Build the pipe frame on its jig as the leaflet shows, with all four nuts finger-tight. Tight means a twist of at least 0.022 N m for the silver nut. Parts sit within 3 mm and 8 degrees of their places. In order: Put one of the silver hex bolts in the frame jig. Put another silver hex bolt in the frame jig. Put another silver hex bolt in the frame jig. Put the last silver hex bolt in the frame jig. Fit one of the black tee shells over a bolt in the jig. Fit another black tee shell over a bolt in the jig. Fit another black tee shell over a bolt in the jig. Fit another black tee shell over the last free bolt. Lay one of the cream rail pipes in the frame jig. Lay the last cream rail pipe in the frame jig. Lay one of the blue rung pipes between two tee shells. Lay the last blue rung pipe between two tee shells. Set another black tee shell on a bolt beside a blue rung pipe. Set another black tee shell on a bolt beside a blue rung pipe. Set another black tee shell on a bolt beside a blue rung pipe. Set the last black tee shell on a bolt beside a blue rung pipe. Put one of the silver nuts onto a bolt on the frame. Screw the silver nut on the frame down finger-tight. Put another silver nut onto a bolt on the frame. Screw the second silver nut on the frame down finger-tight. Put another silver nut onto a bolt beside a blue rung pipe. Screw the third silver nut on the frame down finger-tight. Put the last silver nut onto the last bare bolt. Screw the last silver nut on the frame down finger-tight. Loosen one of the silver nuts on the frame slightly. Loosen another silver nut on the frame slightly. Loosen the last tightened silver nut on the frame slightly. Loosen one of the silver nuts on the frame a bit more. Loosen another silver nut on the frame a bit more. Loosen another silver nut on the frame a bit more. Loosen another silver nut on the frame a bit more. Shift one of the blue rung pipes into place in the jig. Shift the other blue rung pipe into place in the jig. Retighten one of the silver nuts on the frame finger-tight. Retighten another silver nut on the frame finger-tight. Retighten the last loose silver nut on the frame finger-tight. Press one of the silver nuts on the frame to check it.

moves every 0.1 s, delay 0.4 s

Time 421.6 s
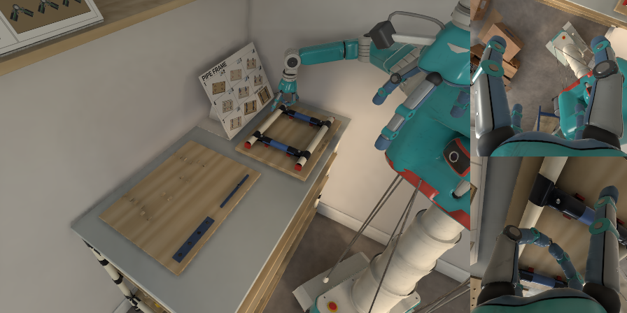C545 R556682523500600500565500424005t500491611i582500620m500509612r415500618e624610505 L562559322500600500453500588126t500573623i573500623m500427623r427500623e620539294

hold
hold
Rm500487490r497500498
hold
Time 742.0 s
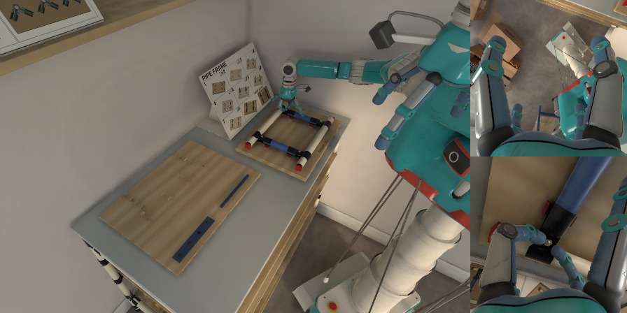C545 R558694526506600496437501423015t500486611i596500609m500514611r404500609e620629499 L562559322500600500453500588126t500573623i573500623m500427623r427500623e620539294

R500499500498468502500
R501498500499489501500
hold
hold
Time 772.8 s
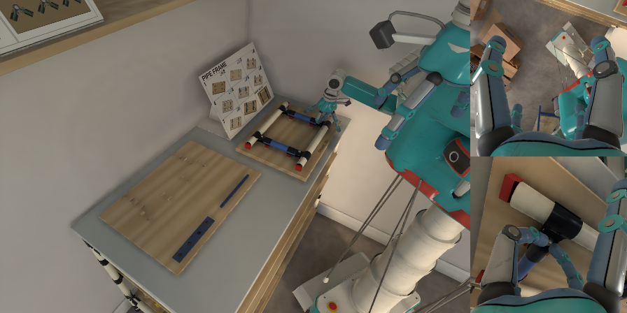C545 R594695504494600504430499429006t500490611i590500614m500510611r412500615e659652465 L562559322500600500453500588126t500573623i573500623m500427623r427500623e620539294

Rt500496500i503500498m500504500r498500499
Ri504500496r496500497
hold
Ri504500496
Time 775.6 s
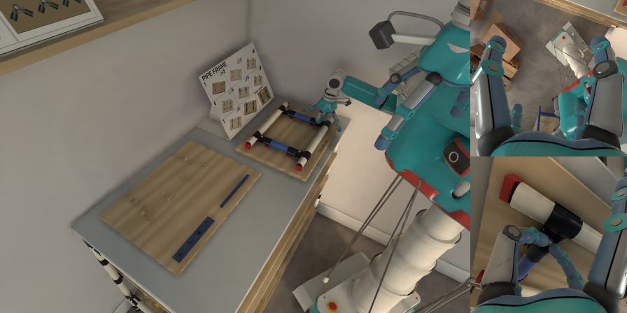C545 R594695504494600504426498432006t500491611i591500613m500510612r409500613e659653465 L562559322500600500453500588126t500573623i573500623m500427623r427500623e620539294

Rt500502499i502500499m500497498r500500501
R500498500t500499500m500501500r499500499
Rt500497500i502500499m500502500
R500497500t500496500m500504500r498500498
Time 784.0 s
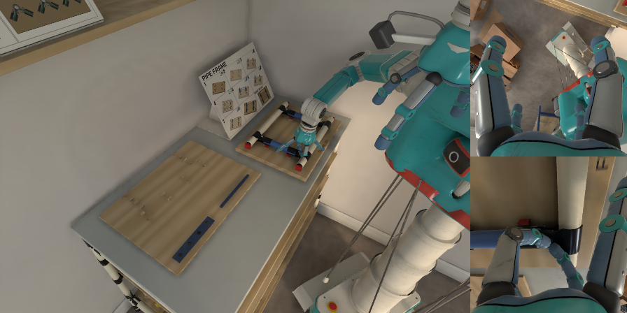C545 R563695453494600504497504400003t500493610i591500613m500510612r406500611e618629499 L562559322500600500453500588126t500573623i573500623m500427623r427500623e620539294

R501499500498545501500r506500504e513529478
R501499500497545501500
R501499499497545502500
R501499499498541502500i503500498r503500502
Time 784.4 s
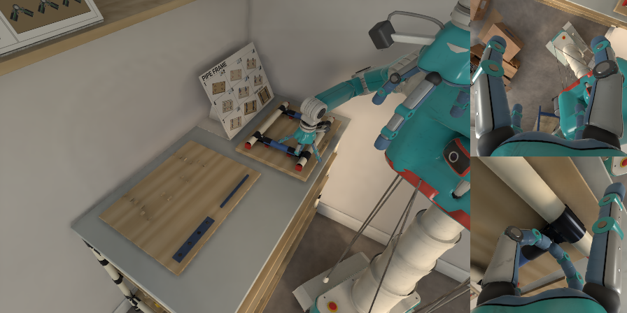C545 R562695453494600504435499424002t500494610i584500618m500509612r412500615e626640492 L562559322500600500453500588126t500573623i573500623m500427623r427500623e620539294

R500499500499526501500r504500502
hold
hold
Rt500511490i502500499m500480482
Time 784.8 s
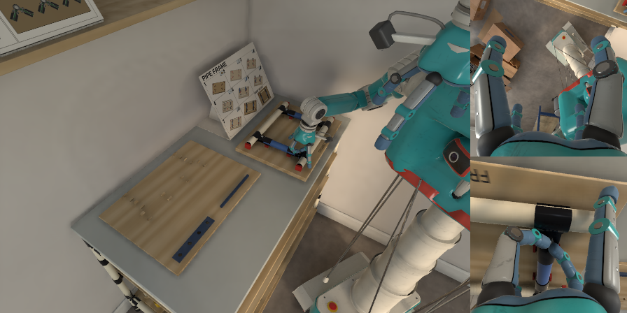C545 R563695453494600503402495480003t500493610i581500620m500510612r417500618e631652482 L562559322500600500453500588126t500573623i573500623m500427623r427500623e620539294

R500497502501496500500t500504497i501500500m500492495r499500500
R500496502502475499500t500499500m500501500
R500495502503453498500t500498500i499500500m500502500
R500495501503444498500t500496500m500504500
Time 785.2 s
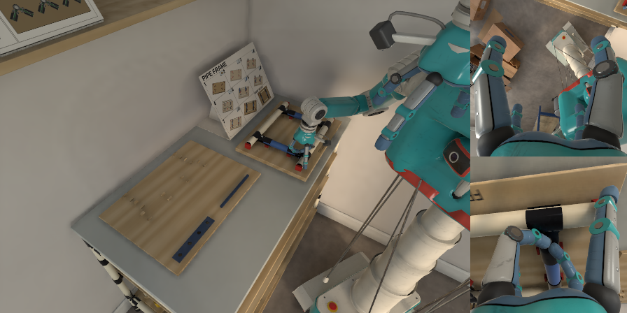C545 R563695452494600503401494488003t500493610i582500620m500510612r420500620e631653480 L562559322500600500453500588126t500573623i573500623m500427623r427500623e620539294

R500497500503442498500t500494501i506500496m500505500r494500496e485468526
R500498500503442498500t500495500i510500493r493500495
R501499501503442498500t500496500i511500492m500502499r488500491
R501500500503442498500t500498500i509500493r490500492
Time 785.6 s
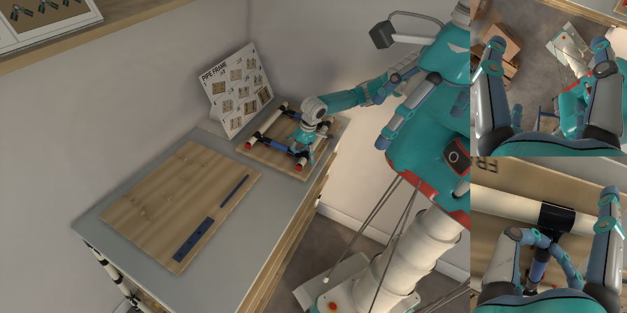C545 R563693453494600504424498435006t500491610i581500620m500511612r419500620e626643490 L562559322500600500453500588126t500573623i573500623m500427623r427500623e620539294

R501501500503447498500i507500495r492500494e480471512
R500500500502467499500r495500496
R500499500501489499500
R501498500500498500500
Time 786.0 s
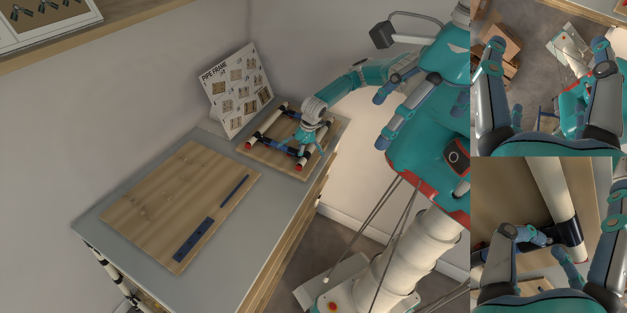C545 R563694453494600504502504400015t500486611i592500612m500514611r409500613e618628500 L562559322500600500453500588126t500573623i573500623m500427623r427500623e620539294

Ri502500498
Ri502500498
R500499500500504500500
R500499500499519500500
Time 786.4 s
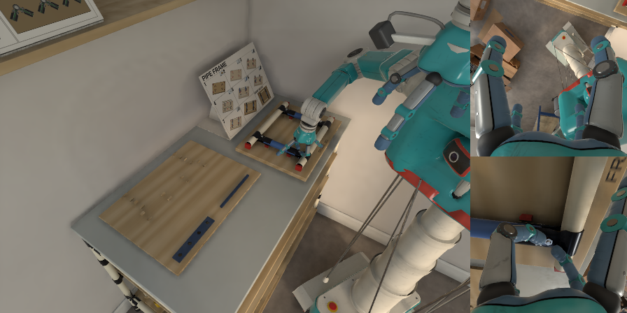C545 R563694453494600504532505405015t500486611i595500610m500514611r404500609e615623501 L562559322500600500453500588126t500573623i573500623m500427623r427500623e620539294

R500498500498533501500
R501498501499525501500
hold
hold
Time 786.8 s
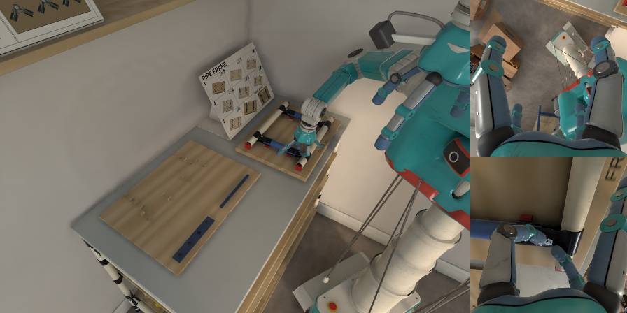C545 R563694453494600504520505402015t500486611i594500610m500514611r404500609e616625501 L562559322500600500453500588126t500573623i573500623m500427623r427500623e620539294

hold
R500500500t500505500m500495500
R500501500
R500500500500501500500m500495500
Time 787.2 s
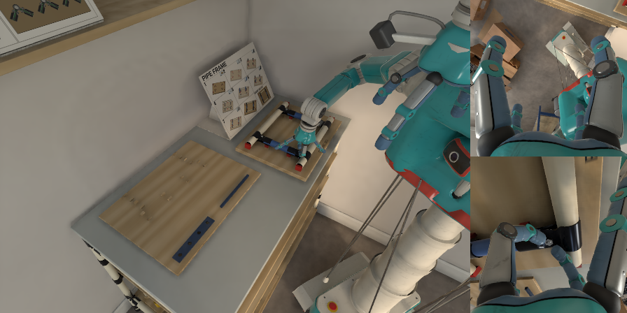C545 R563694453494600504498504400015t500486611i594500610m500514611r404500609e619628499 L562559322500600500453500588126t500573623i573500623m500427623r427500623e620539294

R500499500499502500500t500505500m500495500
R501498500499502501500m500499500
R501499501500505501500t500501499m500497498
R501500500499517500500t500503497i500500499m500493495r501500501e507513493
R500499500498530501500t500504497i499500500m500492495r502500502
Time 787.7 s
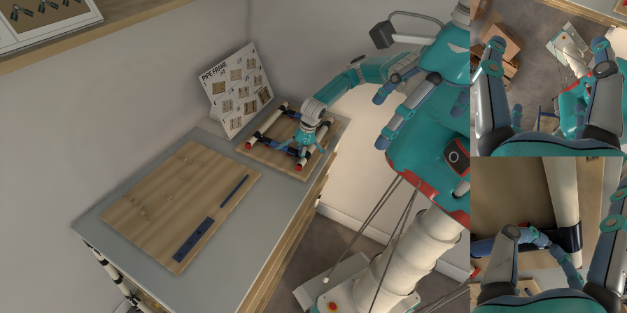C545 R563695453494600504497504400006t500491611i594500610m500510611r404500609e619629499 L562559322500600500453500588126t500573623i573500623m500427623r427500623e620539294

R500499500498534501500i499500501
R501499500498532501500t500505497m500492495r502500502
R501499500499520501500t500505496i501500499m500491494r502500502
Rt500506496i499500500m500490494r503500502
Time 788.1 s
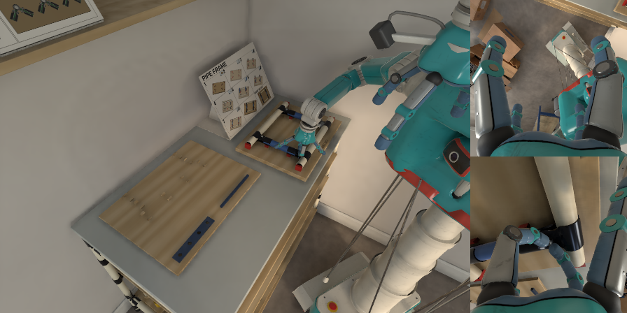C545 R563695453494600503478502402005t500491611i593500611m500510611r405500609e622634496 L562559322500600500453500588126t500573623i573500623m500427623r427500623e620539294

Rt500506495i499500501m500489493
Rt500507495i496500503m500488492r502500501
Rt500506496m500491494r502500501
Rt500502499i499500501m500497498r500500501
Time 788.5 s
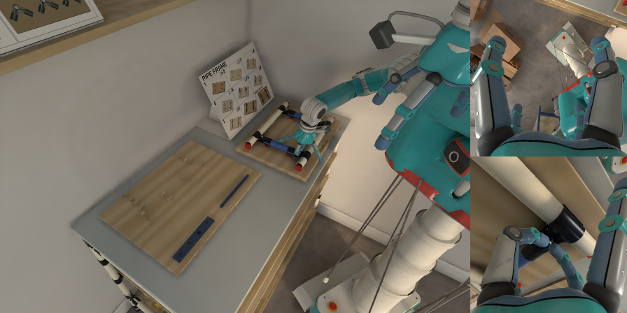C545 R563695453494600504444500417005t500491611i592500612m500510612r407500611e625639493 L562559322500600500453500588126t500573623i573500623m500427623r427500623e620539294

R500498500t500499500i502500498m500501500r499500499
Rt500498500m500502500
R500498500t500496500m500504500
Rt500495500i501500499m500505500r497500498
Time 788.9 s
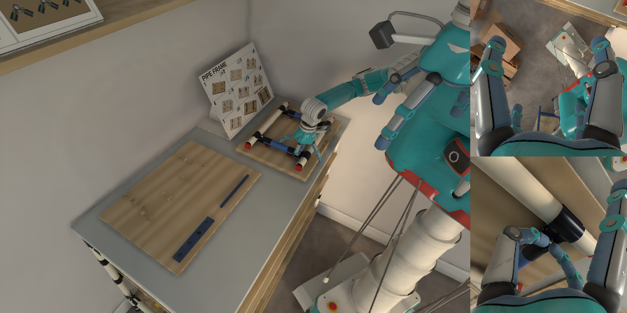C545 R563695453494600504444500417005t500491611i588500615m500510612r410500614e625639493 L562559322500600500453500588126t500573623i573500623m500427623r427500623e620539294

Rr497500498
Ri504500497r496500497
Ri510500492
R501498500500498500500r497500498
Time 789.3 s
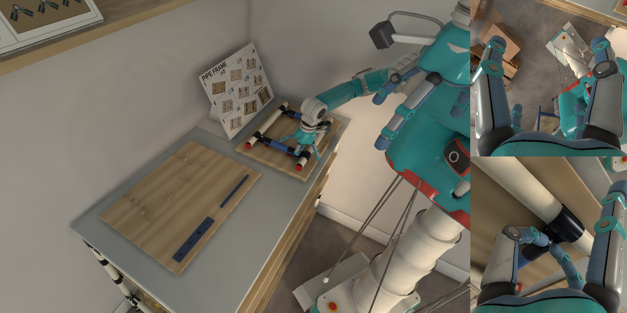C545 R563695453494600504444500417010t500489612i588500616m500512612r409500613e625639493 L562559322500600500453500588126t500573623i573500623m500427623r427500623e620539294

R501498500501483499500i506500494
R500498501502468499500e490482512
R500498501502461499500i501500499
R501498500502460498500r499500499
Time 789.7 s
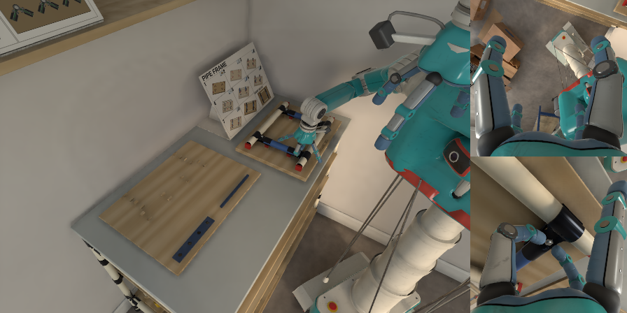C545 R563694453494600504444500417016t500486611i592500613m500515612r405500610e625638493 L562559322500600500453500588126t500573623i573500623m500427623r427500623e620539294

R501498500503461498500
R500498500502463499500e487480508
R500499500501477499500
hold
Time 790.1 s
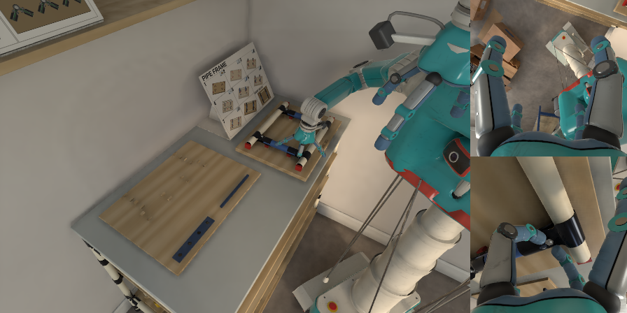C545 R563694453494600504489503401016t500486611i596500608m500515612r405500610e619629499 L562559322500600500453500588126t500573623i573500623m500427623r427500623e620539294

Rm500499499
hold
Rt500504500m500495500r499500499
R500499500t500505500m500495500
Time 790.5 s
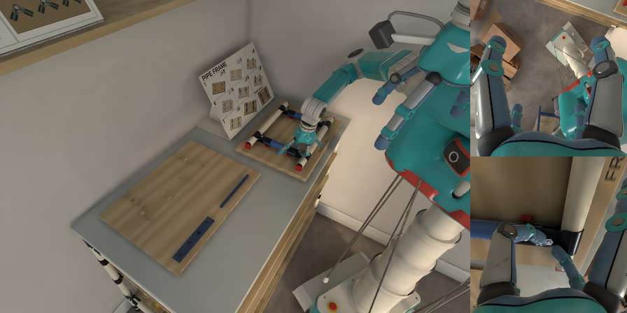C545 R563694453494600504532506405016t500486611i596500608m500515612r405500610e615623501 L562559322500600500453500588126t500573623i573500623m500427623r427500623e620539294

R500500500m500495500
R500500500500502500500t500504500m500495499
R500500500499504500500t500504501m500497500
R500500500499504500500t500504501m500500499
R500500501500507501500t500499500m500498498
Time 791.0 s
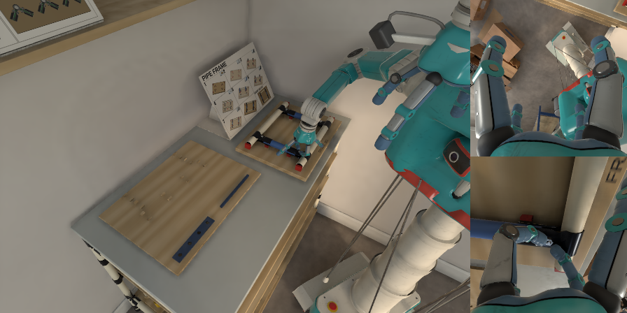C545 R563694453494600504531506405008t500490611i596500609m500511611r405500610e615624501 L562559322500600500453500588126t500573623i573500623m500427623r427500623e620539294

R500500500499520501500t500505496i498500502m500488491r500500499
R500500499498534501500t500510491i495500504m500479483r502500502
R500499500498540501500t500514487m500475476r505500504
R500500500498541502500i495500504r505500504e516527485
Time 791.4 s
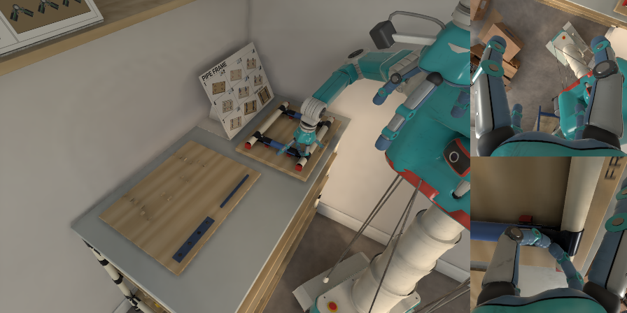C545 R563694453494600504526505404003t500494611i596500609m500511612r405500610e616625501 L562559322500600500453500588126t500573623i573500623m500427623r427500623e620539294

R501500500498542502500t500515486i495500504r505500504
R501500500497542502500t500515487i495500504r505500503
R501500499497541501500i494500504
R501499499498541501500i494500504r503500502
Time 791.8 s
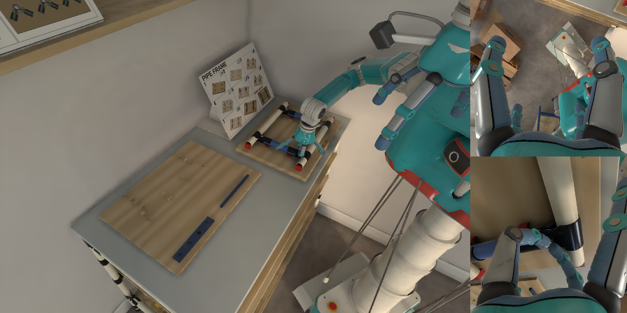C545 R562695453494600504477502403003t500493610i592500612m500509612r409500613e622634496 L562559322500600500453500588126t500573623i573500623m500427623r427500623e620539294

R501500499498542502500i495500503m500475475r505500503
R501500499498539502500i495500503r506500503
R500500499498524501500r504500502
R500500500499509500500i497500502r503500501
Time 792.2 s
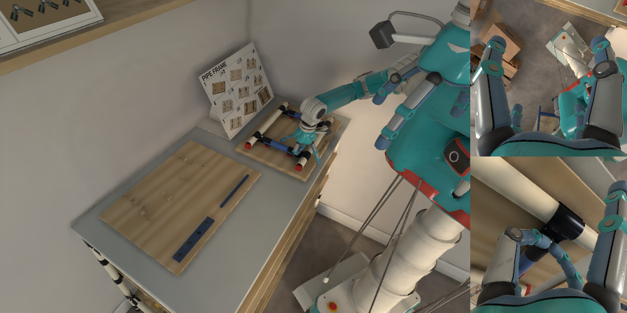C545 R562695453494600504424498435002t500493610i586500617m500509612r415500617e627644489 L562559322500600500453500588126t500573623i573500623m500427623r427500623e620539294

Rr504500502
hold
Rt500511490m500479481
R500499501t500504497i500500499m500492495r499500499
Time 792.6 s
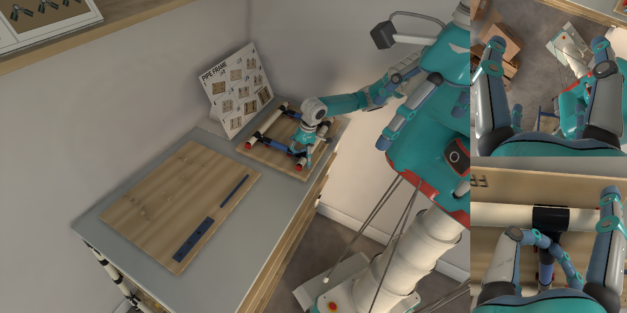C545 R563695453494600503404495474003t500493610i581500620m500510612r420500620e630650483 L562559322500600500453500588126t500573623i573500623m500427623r427500623e620539294

R500498501501496500500t500499500m500501500r497500499
R500496501502477499500t500498500i501500499m500502500e495490511
R500495501502458499500t500496500m500504500
R500496500502449498500t500494500i503500499m500506500r497500498
R500498500503447498500t500495500i508500495m500504499r492500495
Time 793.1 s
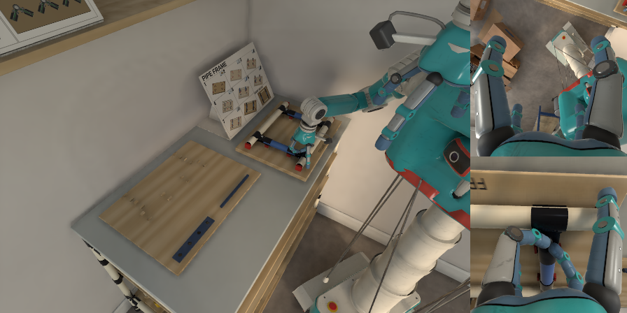C545 R563694453494600503404495474003t500493611i579500621m500510612r423500621e630650483 L562559322500600500453500588126t500573623i573500623m500427623r427500623e620539294

R500499500503447498500i511500493m500502499r491500494
R501499500503447498500i510500493r490500493e483470518
R501500500503447498500t500499501i509500493r491500493
R501501500503450498500r492500494
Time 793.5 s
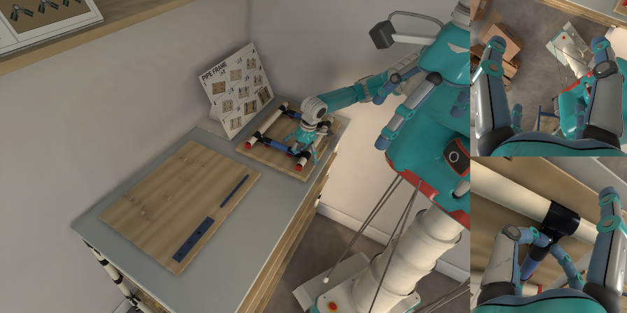C545 R562694453494600504438499421012t500488610i582500619m500514612r419500620e624638494 L562559322500600500453500588126t500573623i573500623m500427623r427500623e620539294

R500500500502469499500
Ri503500497
Ri503500497r499500499
Ri503500497
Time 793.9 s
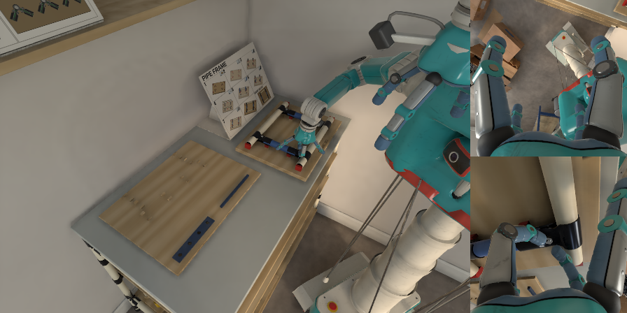C545 R563694453494600504514505401015t500486611i592500612m500515611r408500612e616625501 L562559322500600500453500588126t500573623i573500623m500427623r427500623e620539294

Rt500504500i503500497m500496500
R500500501500500500500m500495500
Rt500504500m500495500
R501500500499501500500t500504501m500495500
R501500500499503500500t500504501m500495500
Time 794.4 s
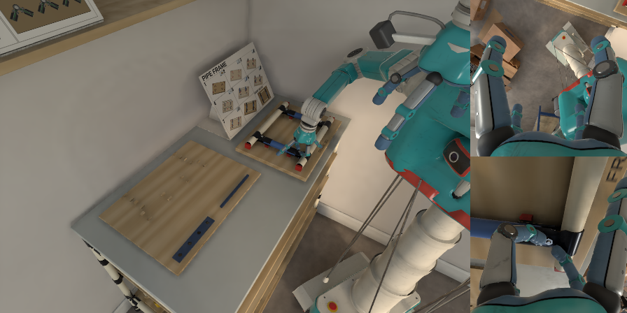C545 R563694453494600504531506405015t500486611i593500611m500515611r405500610e615623501 L562559322500600500453500588126t500573623i573500623m500427623r427500623e620539294

R501500500500505500500t500504501m500499500
R500500501500508500500t500502498m500494496
R500500500499520500500t500508493i501500499m500485487r501500501e509516494
R500500500498534501500t500513488i499500501m500477478r503500503
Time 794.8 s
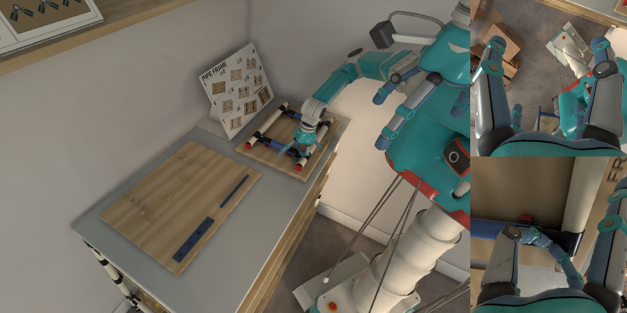C545 R563695453494600503530505405004t500492611i593500612m500509612r405500610e615623501 L562559322500600500453500588126t500573623i573500623m500427623r427500623e620539294

R500500500498540502500t500514486i496500503m500475475r506500505
R501500500498541502500t500515486i495500503r507500505
R501499500497542502500i495500503r506500505
R501499500497542501500i494500504r505500503
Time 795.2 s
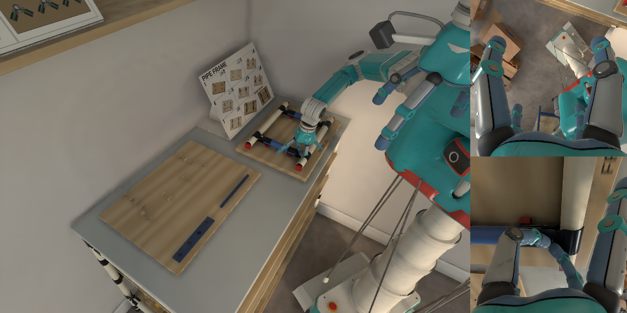C545 R563695453494600504507504400003t500493610i592500612m500509612r406500610e619629499 L562559322500600500453500588126t500573623i573500623m500427623r427500623e620539294

R500500500498542501500i494500503r505500503e513527480
R500500500498542502500i494500503
R500500500498542502500i494500503r505500503
R500500500498539501500i495500503r505500503
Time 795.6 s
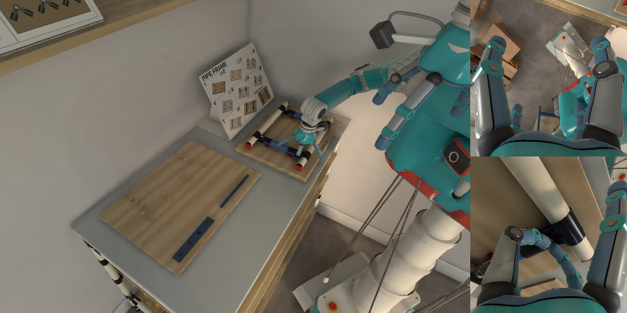C545 R563695453494600503448500415003t500493611i586500616m500510612r413500616e625639493 L562559322500600500453500588126t500573623i573500623m500427623r427500623e620539294

R500500500498524501500
R500500500499509500500
R500500500500502500500
hold
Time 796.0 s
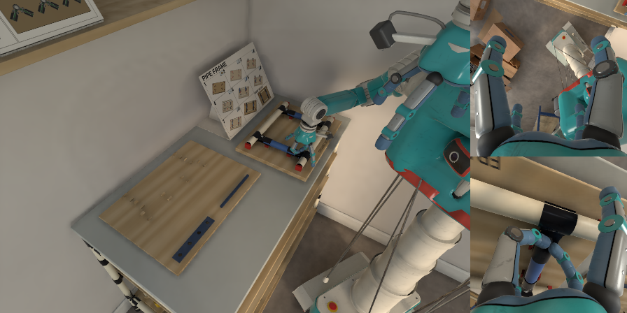C545 R563695453494600504408496461002t500493610i579500620m500509612r418500619e630650484 L562559322500600500453500588126t500573623i573500623m500427623r427500623e620539294

Rt500512490m500480482
R500499501t500504497m500492495
R500498501501497500500t500499500m500501500
R500496501502478499500t500498500m500502500
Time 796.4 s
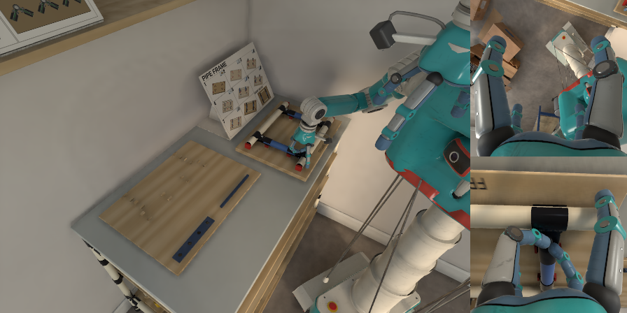C545 R563695453494600503403495474002t500493610i576500622m500509612r421500621e630651483 L562559322500600500453500588126t500573623i573500623m500427623r427500623e620539294

R500495501502458498500t500496500m500504500
R501496500502448498500t500494500i503500499m500506500r498500499e488471526
R501498500503447498500i511500494r490500494e487471523
R500498500503447498500t500496500i511500493m500502499
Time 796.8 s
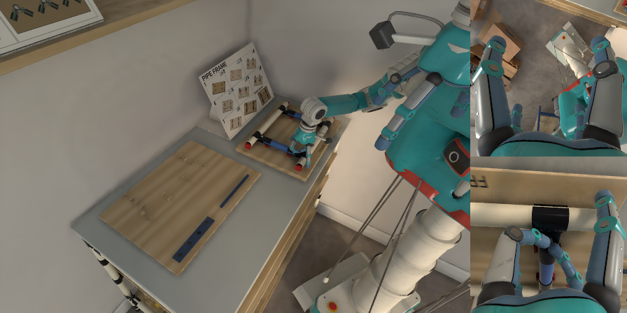C545 R563694453494600504408496461003t500493610i576500622m500509612r421500621e629648485 L562559322500600500453500588126t500573623i573500623m500427623r427500623e620539294

R500499500503447498500i509500494r491500494
R500500500503447498500t500499501i508500494r495500496
R501501500502450498500i509500493r496500497e483473512
R501500500501469499500r497500497
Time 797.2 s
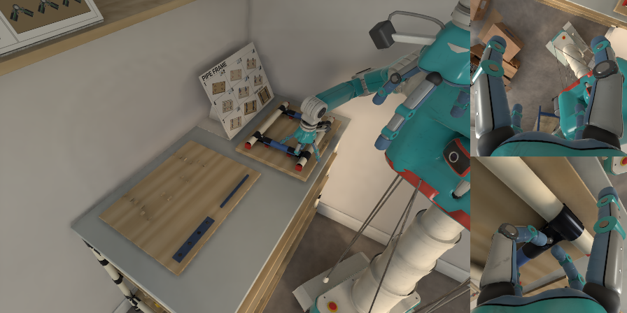C545 R563694453494600504464502407014t500487611i584500618m500515612r414500617e622635496 L562559322500600500453500588126t500573623i573500623m500427623r427500623e620539294

Ri505500496r496500497
R500499500500499500500
R500499500r496500497
R500499500500502500500r497500497
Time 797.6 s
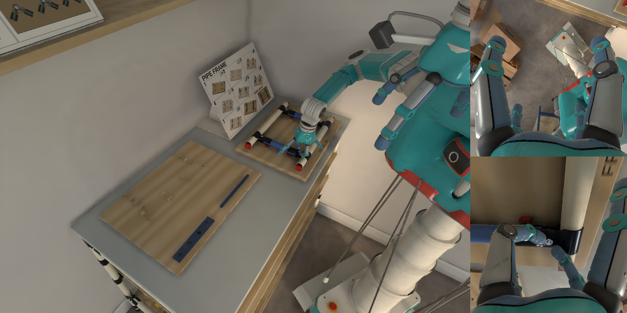C545 R563694453494600504530505405015t500486611i594500611m500514611r410500614e615624501 L562559322500600500453500588126t500573623i573500623m500427623r427500623e620539294

R500499500499513501500r497500497
R500499500498525501500r497500497
R501498500498531501500r498500498
R500498500499530501500
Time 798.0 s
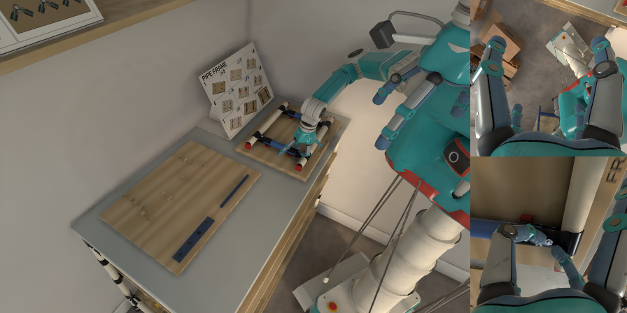C545 R563694453494600504530505405015t500486611i596500608m500514611r407500611e615624501 L562559322500600500453500588126t500573623i573500623m500427623r427500623e620539294

R500499500499518501500
R500499500500506500500r498500498
hold
hold
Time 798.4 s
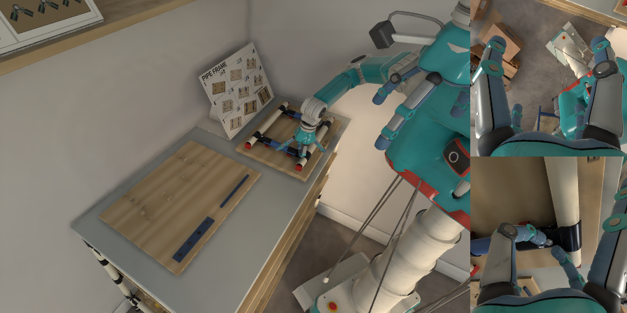C545 R563694453494600504489503401015t500486611i596500609m500514611r408500613e620631498 L562559322500600500453500588126t500573623i573500623m500427623r427500623e620539294

R501499500t500504500m500496500r494500495
R500501500t500505500m500495500
R500500500500501500500t500505500
R500499500500502500500t500505500m500495500
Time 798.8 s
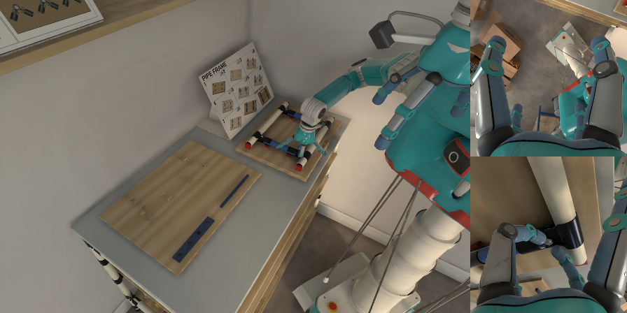C545 R563694453494600504484503401015t500486611i596500609m500514611r410500614e620632498 L562559322500600500453500588126t500573623i573500623m500427623r427500623e620539294

R501498500499502501500t500500499m500495500
R501499500499504501500t500503498m500497498
R500500500499517500500t500504496i498500501m500494495r501500501e507514492
R500499500499530501500t500505497i498500502r502500502
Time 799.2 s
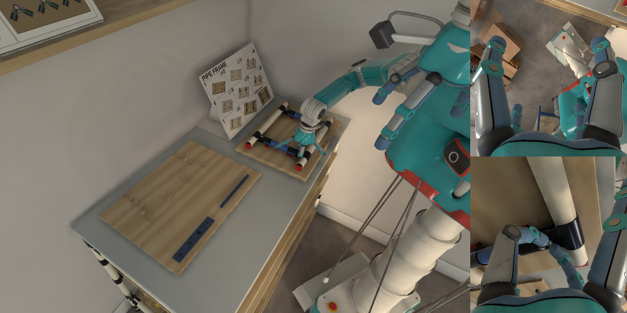C545 R563695453495600504482503402006t500490612i596500609m500510611r404500609e620632497 L562559322500600500453500588126t500573623i573500623m500427623r427500623e620539294

R501499500498534501500i497500502m500493495r503500503
R501499500498532501500t500506497i495500504m500492495r503500503
R500499500499520501500t500507496m500491494r503500502
Ri495500504m500490493r503500502
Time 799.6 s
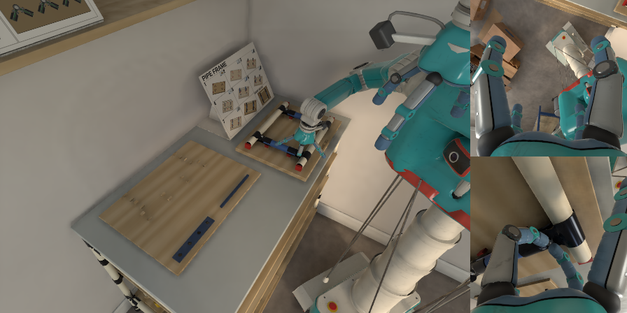C545 R563695453494600504459501409006t500490611i595500610m500510611r404500609e623637495 L562559322500600500453500588126t500573623i573500623m500427623r427500623e620539294

Rt500508495i495500503m500489492
R500500500500500500500
Rt500506496i498500501m500490494r498500499
R500499500t500502499i502500499m500497498r498500499
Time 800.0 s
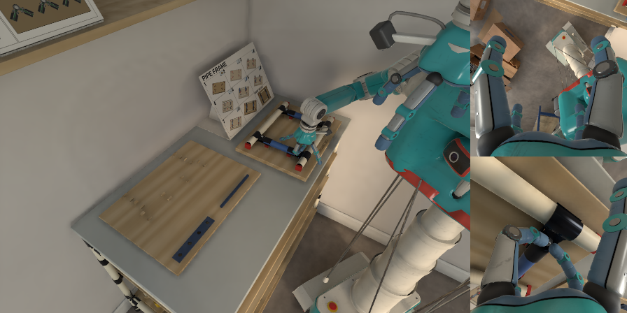C545 R563695453494600504433499426006t500490612i590500614m500510612r410500614e626642491 L562559322500600500453500588126t500573623i573500623m500427623r427500623e620539294

R500498500t500499500m500501500
Rt500498500i502500499m500502500
R500498500t500496500m500504500
Rt500495500i502500498m500504500r497500498
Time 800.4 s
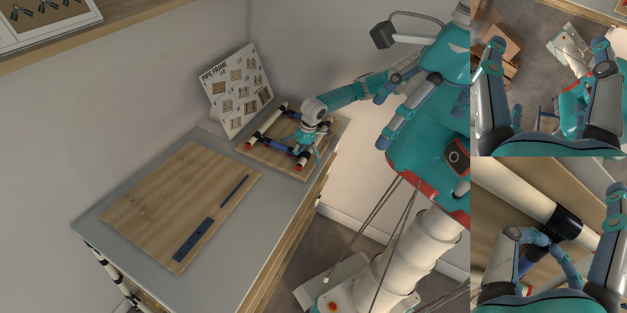C545 R563695453494600504433499426006t500490612i588500615m500510612r411500615e626642491 L562559322500600500453500588126t500573623i573500623m500427623r427500623e620539294

Ri505500496r495500496
Rt500499499i506500495r494500495
Ri505500496
R500498500500497500500i503500497r496500496
R500498500501484500500i502500498
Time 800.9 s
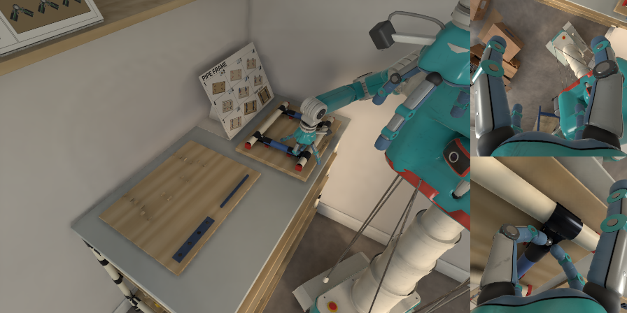C545 R563695453494600504433499426014t500486612i589500614m500513612r411500614e626642491 L562559322500600500453500588126t500573623i573500623m500427623r427500623e620539294

R501499500502470499500
R501499500502464498500e489480513
R500498500502466498500
R500498500501479500500
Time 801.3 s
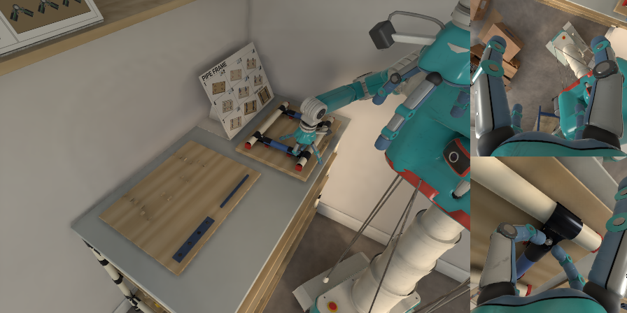C545 R562694453494600504437499422015t500486611i595500609m500514612r406500610e625640493 L562559322500600500453500588126t500573623i573500623m500427623r427500623e620539294

R501499500500493500500
R501498501500499500500
R500498501
Rt500504500i501500500m500495499
